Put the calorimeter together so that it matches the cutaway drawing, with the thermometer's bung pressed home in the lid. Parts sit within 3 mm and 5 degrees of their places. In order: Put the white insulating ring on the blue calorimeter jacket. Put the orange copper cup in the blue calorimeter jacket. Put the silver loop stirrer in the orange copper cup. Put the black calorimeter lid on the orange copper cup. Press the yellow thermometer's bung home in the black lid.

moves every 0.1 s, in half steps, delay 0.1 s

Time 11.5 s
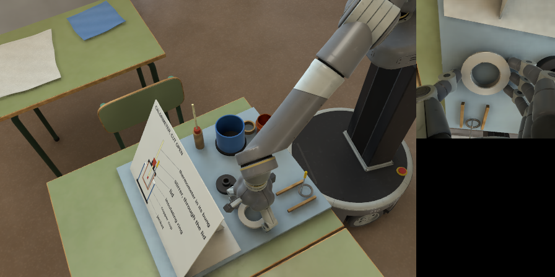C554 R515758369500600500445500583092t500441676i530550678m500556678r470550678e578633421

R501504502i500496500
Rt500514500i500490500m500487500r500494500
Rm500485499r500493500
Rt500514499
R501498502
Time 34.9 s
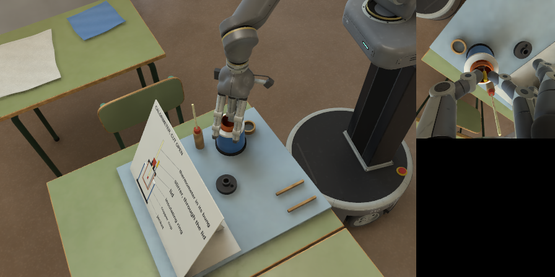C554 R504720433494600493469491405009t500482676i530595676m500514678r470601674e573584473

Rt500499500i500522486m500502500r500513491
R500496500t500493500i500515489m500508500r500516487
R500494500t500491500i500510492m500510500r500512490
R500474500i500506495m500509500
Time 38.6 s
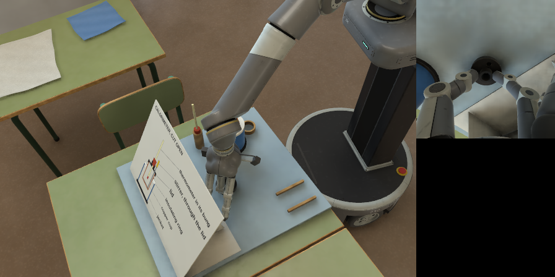C554 R495754394500600500472500404023t500475676i530625657m500521679r470623658e556625443

Rt500507498i500495504m500491497r500496503
Rt500508498i500493506m500490497r500495504
Rt500508498i500493506m500489496r500494505
Ri500492506m500488496r500492506
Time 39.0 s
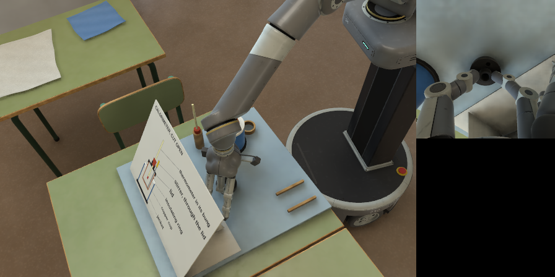C554 R495755394500600501472501404021t500476676i530619662m500521678r470619662e556625443

Rt500509497m500486495r500492506
Rt500510497i500495503m500485495r500495504
R500488500i500493504m500484494r500495504
R500466500498498501500t500511496i500492505m500483494
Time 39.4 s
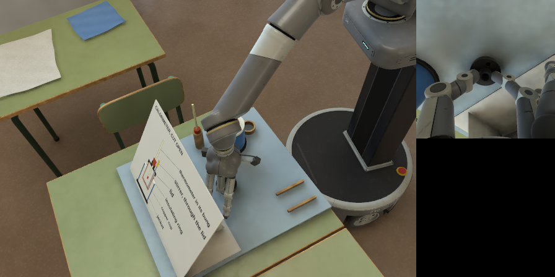C554 R495755394500600501472501404021t500476676i530611668m500520678r470611668e556625443

R500436503t500508498i500492505m500488496r500498501
R500414510500496500500t500505499i500492505m500493498
R502404519m500492497
R505406529500496500500t500506498
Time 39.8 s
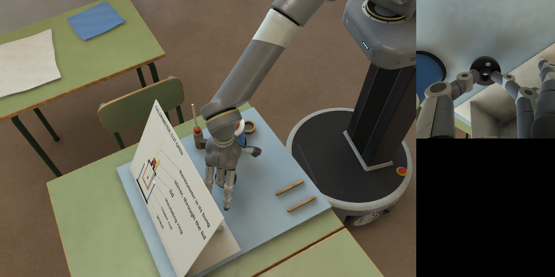C554 R495740396499600500474500403021t500476676i530601674m500521678r470605672e560612448

R507410542502494499500t500507498m500490497r500504497
R506414551502494499500t500508497m500488496
R506420558502496499500t500510497m500486495r500504497e529438538
R508424567502496499500t500511496i500499500m500485494
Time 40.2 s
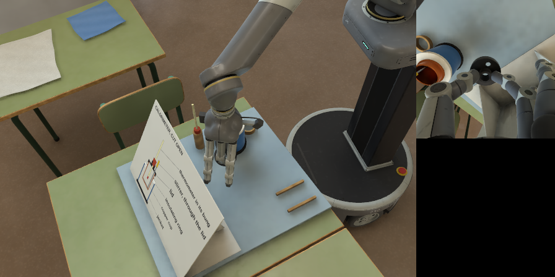C554 R496720405499600499478499402021t500476676i530599675m500520678r470603673e566597456

R508430577502496499500t500511496m500483494
R507438585502496499500t500511496i500499500
R509452588502496499500i500498501
R511472590502496499500i500497501
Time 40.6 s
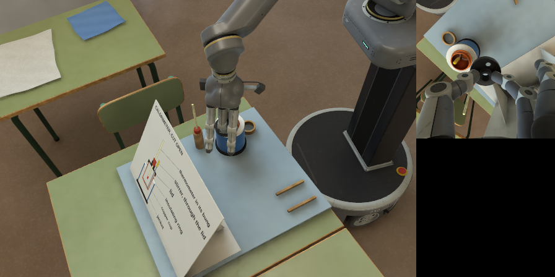C554 R498706422499600499481499402020t500477676i530598675m500520678r470602674e573585468

R509496574502496499500
R504520545502496499500
R502526519t500509497i500499500m500486495
Rt500506498m500491497
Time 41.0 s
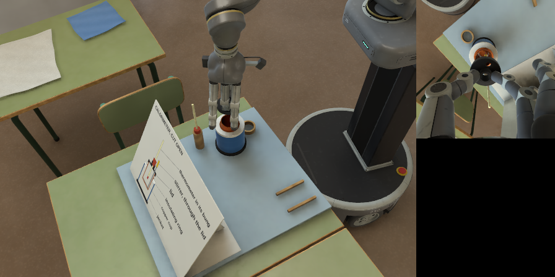C554 R500705435499600499484499401020t500477676i530595676m500520678r470602674e574582473

R501502502t500504499i500501500m500493498
Ri500502499r500507496
Ri500502499
Ri500502499r500507495
